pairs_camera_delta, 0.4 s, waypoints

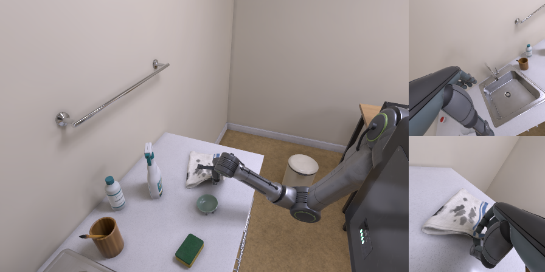R 46 202 1049, -13 77 62, 8 -62 78, 0, tips 21 42 128, 23 60 129, 7 53 75, -12 51 66, -26 50 61. L -151 225 52, 1 81 59, 93 21 -30, 114, tips 18 13 147, 25 -124 148, 5 -124 149, -15 -125 145, -33 -123 122. Camera 822, -1 -81 -59

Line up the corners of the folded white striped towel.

R: position x=+8 y=-80 z=+2 rotation rx=-5.2 ry=-1.3 rz=+2.1 thumb thumb_x=+1 thumb_y=+10 thumb_z=-5 index index_x=+1 index_y=-8 index_z=-4 middle middle_x=+0 middle_y=+0 middle_z=+0 ring ring_x=-1 ring_y=+0 ring_z=+0 little little_x=+1 little_y=-1 little_z=+1 | L: position x=+0 y=+0 z=+0 rotation rx=+0.0 ry=+0.0 rz=+0.1
